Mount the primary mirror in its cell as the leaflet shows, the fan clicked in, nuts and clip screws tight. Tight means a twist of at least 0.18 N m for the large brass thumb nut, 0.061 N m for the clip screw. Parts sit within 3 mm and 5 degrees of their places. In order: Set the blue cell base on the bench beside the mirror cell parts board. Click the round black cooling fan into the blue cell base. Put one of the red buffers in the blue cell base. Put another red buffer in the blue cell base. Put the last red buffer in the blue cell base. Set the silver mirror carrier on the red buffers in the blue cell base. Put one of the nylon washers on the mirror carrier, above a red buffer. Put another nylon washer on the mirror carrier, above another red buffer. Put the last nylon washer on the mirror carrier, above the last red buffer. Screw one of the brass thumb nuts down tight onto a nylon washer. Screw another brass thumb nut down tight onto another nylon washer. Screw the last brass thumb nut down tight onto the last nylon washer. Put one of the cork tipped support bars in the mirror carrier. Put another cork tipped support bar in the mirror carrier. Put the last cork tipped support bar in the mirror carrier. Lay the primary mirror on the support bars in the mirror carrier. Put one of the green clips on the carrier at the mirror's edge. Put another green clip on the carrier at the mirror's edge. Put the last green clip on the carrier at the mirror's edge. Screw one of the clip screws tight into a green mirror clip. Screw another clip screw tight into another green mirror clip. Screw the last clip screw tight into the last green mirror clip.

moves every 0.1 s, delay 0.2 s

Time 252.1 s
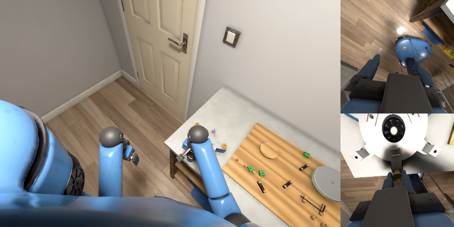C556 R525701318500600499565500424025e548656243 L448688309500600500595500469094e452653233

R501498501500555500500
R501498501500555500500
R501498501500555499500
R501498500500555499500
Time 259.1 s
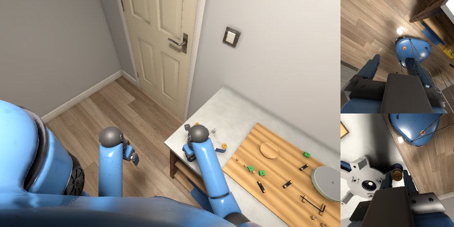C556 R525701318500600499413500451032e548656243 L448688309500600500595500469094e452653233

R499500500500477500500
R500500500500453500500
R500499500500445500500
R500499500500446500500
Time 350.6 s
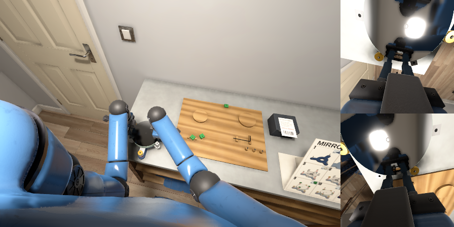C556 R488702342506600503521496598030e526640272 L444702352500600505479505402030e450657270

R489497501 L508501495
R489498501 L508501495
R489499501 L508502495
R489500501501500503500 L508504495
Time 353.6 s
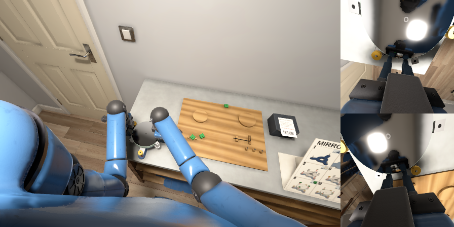C556 R489703342503600503521496598030e527641272 L442703352503600503479504402030e450657272

R500492499 L501488499
L500495500
hold
L500500500
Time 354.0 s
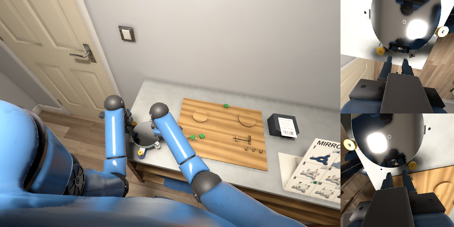C556 R489696343503600503521496598030e527641272 L442695352503600503479504402030e449656274

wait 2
R501500500
B500500502
R502500501 B500500503
R502500501500501500500 B500499504
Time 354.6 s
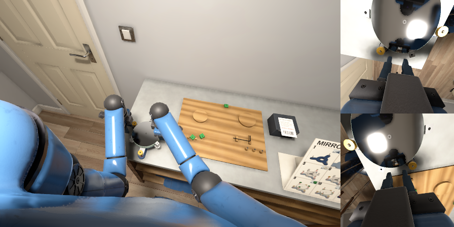C556 R489696343503600503521496598030e527641272 L442695353503600503479504402030e449656274

R503499501 B499499504
R504499501500501500500 B499499505
R505500500500501500500 B500499506
R505500501500502500500 B500498508
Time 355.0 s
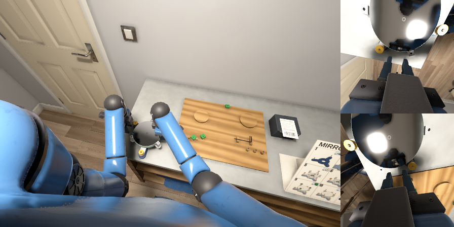C556 R490696343503600503522496597030e528641272 L442695352503600503479504402030e449656274

R505500502500502500500 B499498509
R506500502500502500500 B499498510
R507500501500502500500 B499497510
R507499501500502500500 B499497511
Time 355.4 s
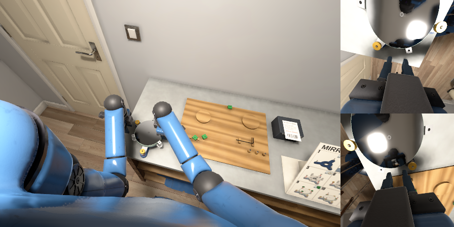C556 R492696344503600503525496597030e529641272 L442695352503600503479504402030e449656274

R508499501500502500500 B499497512
R508499502500503500500 B499497514
R509500502500503500500 B499497514
R509500502500503500500 B499497515
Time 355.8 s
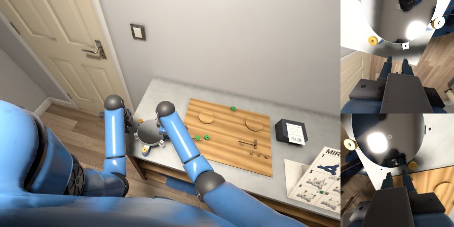C556 R496696344503600503528496596030e530642272 L442695353503600503479504402030e449656274

R510500502500503500500 B499496516
R511500502500503500500 B499496517
R511500501500503500500 B499496517
R511499501500504500500 B499496518
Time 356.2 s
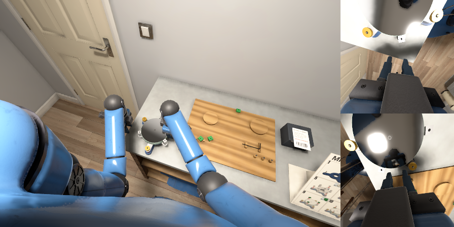C556 R501696346503600503533496594030e533643272 L442695352503600503479504402030e449656274

R512499502500504500500 B498496519
R513500502500504500500 B498496519
R512500501500504500500 B499495520
R513500501500504500500 B499495521
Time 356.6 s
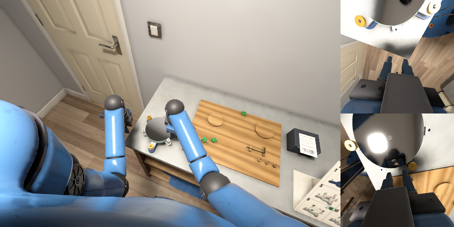C556 R505696346503600502538497592030e534643271 L442695352503600503479504402030e449656274

R514500501500504500500 B498495521
R514500501500504499500 B498495521
R514499500500504499500 B499495522
R515499500500505500500 B499495523
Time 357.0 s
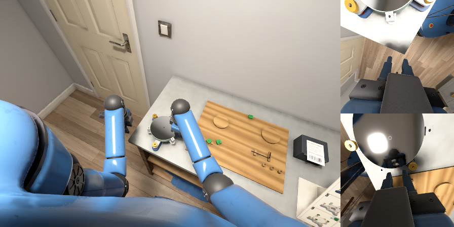C556 R512696347504600502544496590030e537644271 L442695352503600503479504402030e449656274

R515500500500505500500 B498495523
R515500500500504500500 B498495523
R515500500500504500500 B498494523
R515500499500505500500 B498494524
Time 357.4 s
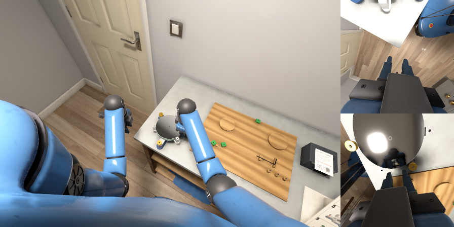C556 R519696347504600502551496586030e540645270 L442695352503600503479504402030e449656274

R516500499500505500500 B498494524
R516500498500505500500 B499495524
R515500499500505500500 B499495525
R515499499500505500500 B498494525
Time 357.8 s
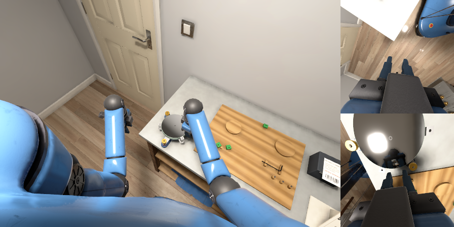C556 R524696347504600502556497583030e542646269 L442695353503600503479504402030e449656274

R515500498500505499500 B498494525
R516500496500504499500 B498494525
R516499496500504500500 B498495524
R516499497500505500500 B498494524
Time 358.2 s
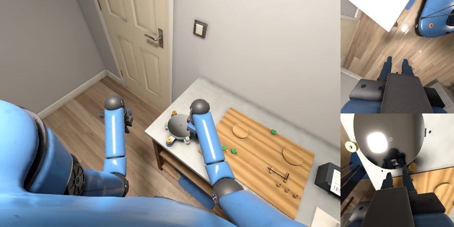C556 R531696346504600501562496578030e545647267 L442695352503600503479504402030e450656274

R515500497500505500500 B498494525
R515500497500505500500 B498494525
R515500496500505500500 B499495524
R515500496500505500500 B499495524
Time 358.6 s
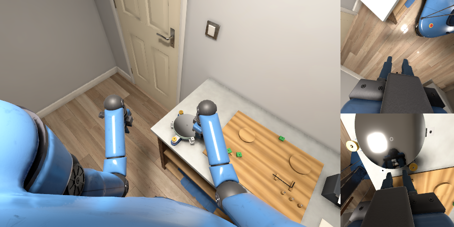C556 R539696344504600501569496573030e548649265 L442695352503600503479504402030e449656274

R515500496500505500500 B498495524
R514500496500504500500 B498495523
R514500495500504500500 B498494522
R513500495500504499500 B498494522
